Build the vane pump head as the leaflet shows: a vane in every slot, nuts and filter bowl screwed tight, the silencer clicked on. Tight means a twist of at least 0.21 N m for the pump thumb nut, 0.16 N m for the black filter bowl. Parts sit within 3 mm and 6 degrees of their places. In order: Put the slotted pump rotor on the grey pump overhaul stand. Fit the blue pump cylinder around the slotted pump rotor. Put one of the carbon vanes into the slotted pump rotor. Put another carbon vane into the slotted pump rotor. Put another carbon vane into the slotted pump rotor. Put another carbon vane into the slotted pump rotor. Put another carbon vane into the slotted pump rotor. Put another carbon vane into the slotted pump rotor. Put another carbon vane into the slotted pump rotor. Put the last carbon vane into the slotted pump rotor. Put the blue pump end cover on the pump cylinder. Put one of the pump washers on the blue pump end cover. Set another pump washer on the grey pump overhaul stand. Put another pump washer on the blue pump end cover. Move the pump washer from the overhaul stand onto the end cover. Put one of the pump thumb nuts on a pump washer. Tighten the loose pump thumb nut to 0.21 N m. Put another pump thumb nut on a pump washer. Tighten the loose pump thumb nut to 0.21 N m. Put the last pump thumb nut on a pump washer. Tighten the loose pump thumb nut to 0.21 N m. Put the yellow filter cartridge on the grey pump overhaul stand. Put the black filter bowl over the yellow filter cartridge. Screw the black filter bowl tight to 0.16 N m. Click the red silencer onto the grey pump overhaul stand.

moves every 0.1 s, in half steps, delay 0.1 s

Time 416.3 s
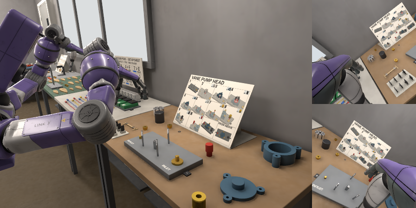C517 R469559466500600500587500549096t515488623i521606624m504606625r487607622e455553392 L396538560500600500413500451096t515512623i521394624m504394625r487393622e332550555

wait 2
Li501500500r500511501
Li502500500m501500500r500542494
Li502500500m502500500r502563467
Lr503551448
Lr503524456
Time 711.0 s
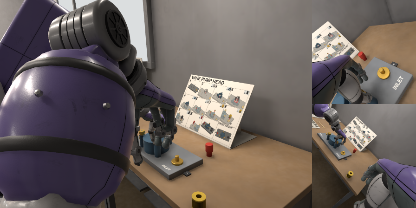C517 R494548342500600500559499581052t515513624i523580625m506581625r490540566e470552271 L497603463500600500403499477034t524481625i523433625m506431625r490460566e404556493

L427494516t488491499m500499501e430496519
L455496447m500499500e481492505
L504496415e541488489
L552502430i501508500
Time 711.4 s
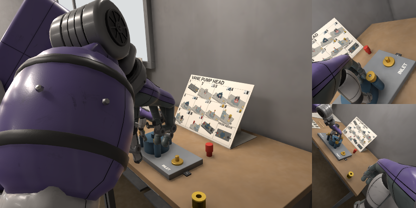C517 R493548343500600500559500581052t515513624i523580625m506581625r490540566e470553272 L487602464501600501403501474038t514476624i521417626m506430626r490460566e399555495

L574504476t501500500i501515499m501504499
L550504546i501504500m501507499
L507500583i501500500m501502500
L475500563
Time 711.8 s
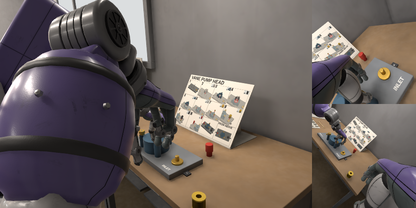C517 R494548342500600500559499581052t515513624i523580625m506581625r490540566e470552271 L498602463500600500403500477034t525480625i524432625m506430625r490460566e405556493

L463500528t488495500
L479504494t483490500
L499506465t493495499e512496496
L508504471t496499500e515490495
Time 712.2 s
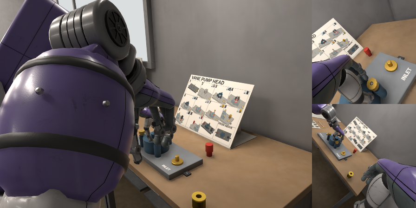C517 R493547343500600500559500581052t515513624i523580625m506581625r490540566e470553272 L492603466500600500403500476030t517476625i524431625m507431625r490460566e401556494

L503500488t499501500e508494497
hold
hold
hold
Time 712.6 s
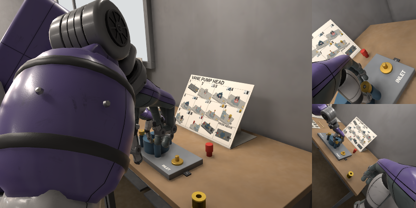C517 R494547343500600500559500581052t515513624i523580625m506581625r490540566e470552271 L493603463500600500403500476031t515476625i524431625m507431625r490460566e402555494

hold
Lt500494500i500505500m500505500
hold
Lt500494500i500506500m500506500
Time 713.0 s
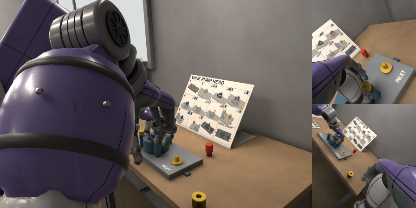C517 R494548342500600500559500581052t515513624i523580625m506581625r490540566e470552271 L493603463500600500403500476026t515475625i524433626m507433626r490460566e402555494

Lt500500499i500506500m500506500
L502500501i500506500m500506500
Lt501491498i499503499m499503498
Lt502476494i498508497m499508496r500499498
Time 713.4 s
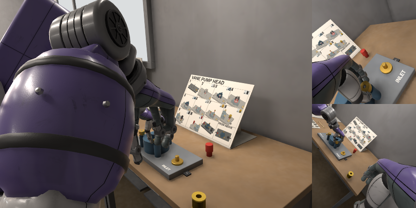C517 R494548342500600500559500581052t515513624i523580625m506581625r490540566e470552271 L493603463500600500403500476022t515476624i524439626m507438626r490460566e402555494

Lt504463486i497513494m499513493r500500497
Lt504461483i497516493m499516492
Li497518493m499517492r500500497
Lt504463484r500500497
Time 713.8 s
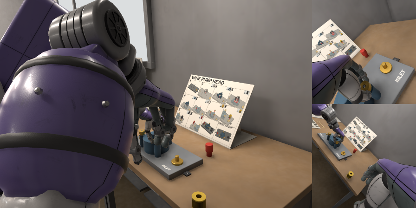C517 R493547342500600500559500581052t515513624i523580625m506581625r490540566e470552271 L493603463500600500403500476018t515471624i523438625m506438625r490460563e402555494

hold
Lr500500497
hold
hold
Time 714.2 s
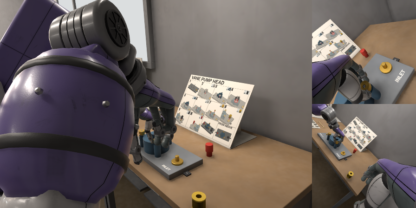C517 R494548342500600500559500581052t515513624i523580625m506581625r490540566e470552271 L493603463500600500403500476018t515471624i524439625m505439625r490460559e402555494

L502500501500520500500r500499498
L502498501500538500500
L502498501500546500500
L501498498498548499500t501463484r500499499
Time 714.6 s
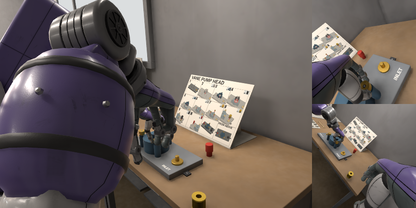C517 R494548342500600500559500581052t515513624i523580625m506581625r490540566e470552271 L493603463499600500400499493018t518471625i524438625m505439625r490459557e400556494

L501498498499550497500
L499500497501550498500
L499500497500550500500t496464484m500515493r499499499
L499500497500548500500
